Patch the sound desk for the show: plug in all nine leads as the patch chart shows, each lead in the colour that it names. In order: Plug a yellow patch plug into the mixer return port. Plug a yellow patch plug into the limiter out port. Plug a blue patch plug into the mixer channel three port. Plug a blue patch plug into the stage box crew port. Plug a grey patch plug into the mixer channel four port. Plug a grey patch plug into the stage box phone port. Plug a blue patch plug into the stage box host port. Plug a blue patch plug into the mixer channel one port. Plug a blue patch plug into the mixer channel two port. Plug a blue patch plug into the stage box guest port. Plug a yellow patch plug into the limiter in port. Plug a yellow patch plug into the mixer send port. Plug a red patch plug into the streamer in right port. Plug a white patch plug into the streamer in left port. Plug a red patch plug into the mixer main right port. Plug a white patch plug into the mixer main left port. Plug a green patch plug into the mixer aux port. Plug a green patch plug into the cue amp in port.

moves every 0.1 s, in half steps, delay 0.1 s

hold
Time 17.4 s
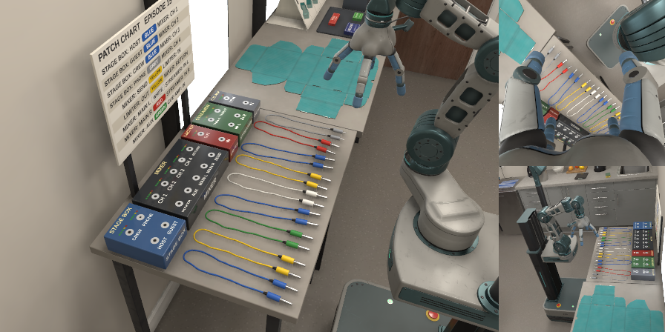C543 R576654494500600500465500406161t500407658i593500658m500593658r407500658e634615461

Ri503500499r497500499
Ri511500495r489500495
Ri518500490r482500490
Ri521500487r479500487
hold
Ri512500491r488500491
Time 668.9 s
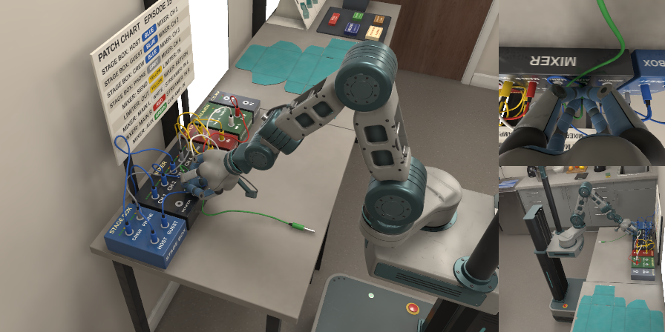C543 R467705452432569527429450449006t500491658i510500658m500516658r485500658e552603419

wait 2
R500516500
R500510500
R500506500
R500502500
R500500500
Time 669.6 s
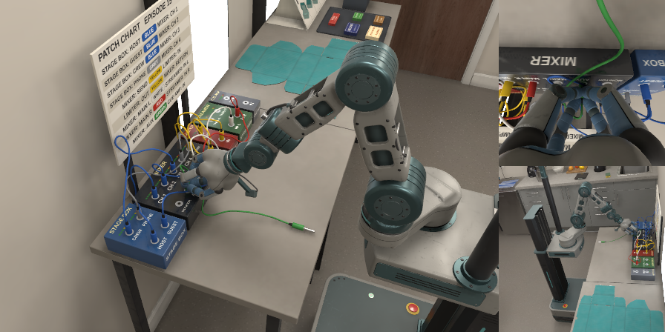C543 R467705452433570526429451450006t500490658i510500659m500516658r485500658e553603418

hold
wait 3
R500500500
R500498500
hold
R499496502
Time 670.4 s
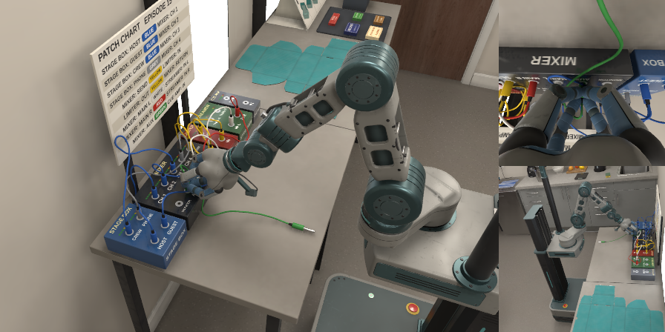C543 R467704452434570526428452450006t500490658i510500659m500515658r486500657e553603418

R499494502
Rt500507496i489500494m500491495
R498494499t500508496i488500493m500490495r510500495
Rt500509495i487500492m500489494r511500494
Ri487500493
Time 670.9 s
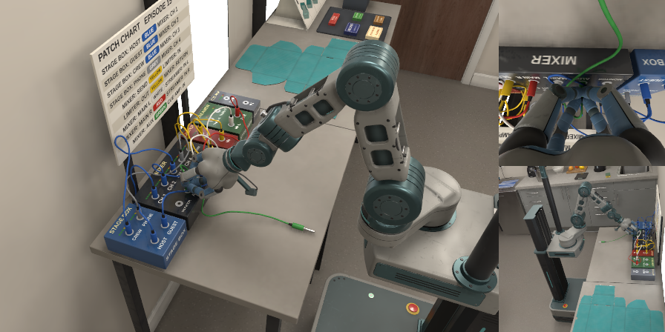C543 R467704452434571526428452450005t500491658i510500658m500515657r486500657e554603418

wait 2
Rm500489494r511500494
Rt500503497i493500495m500494496r506500496
Rt500492499i505500498m500503499r496500499
Rt500485500i514500499m500510500r490500500
R502498501i514500500m500511501r489500501
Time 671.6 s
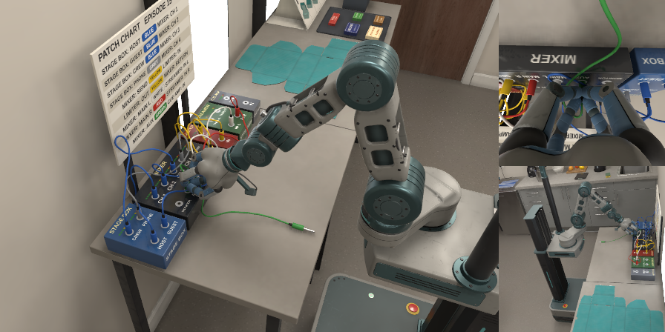C543 R467703452434570526428451450010t500487657i513500657m500516656r484500656e554603418

Rr491500501
Rt500497500r496500500
Rm500501500r499500500
hold
R504500497
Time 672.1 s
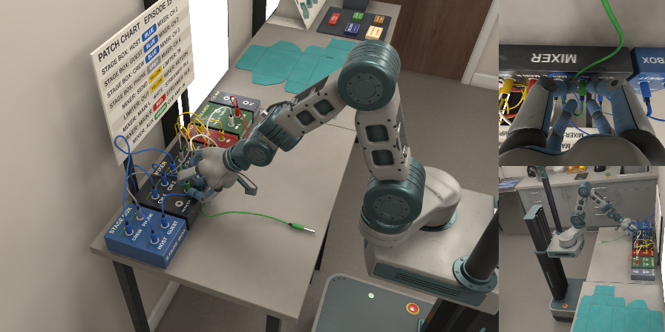C543 R467703452434570526428451450032t500475657i525500657m500525657r475500657e554603418

R508496497
R521482492498500499500
R535470487495500496500
R553458481494502493500
R566452478493502490500
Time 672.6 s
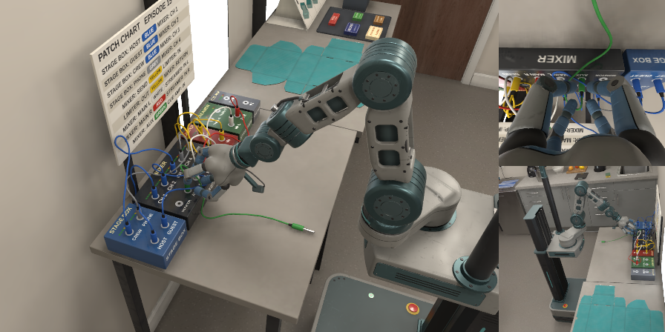C543 R474697449436573525427452451032t500475657i525500657m500525657r475500657e564599414

R564462477493500486500e576490461
R556478480493500481500
R546492482491500476500
R540496486488500470500
R536498488489500466500
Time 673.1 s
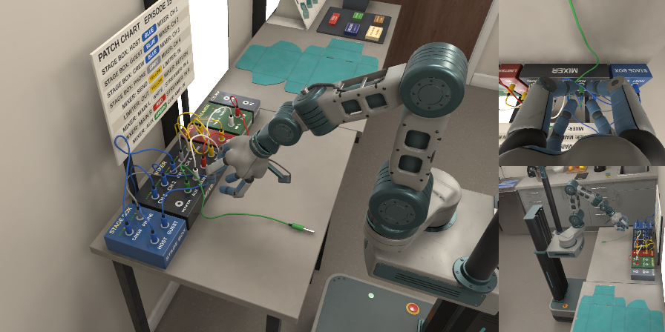C543 R489692443450585518419462455032t500475657i525500657m500525657r475500657e578598408

R534498489489498466500
R532498488488498468500
R531498490488500468500
R529498489487500467500
R529498489487498467500
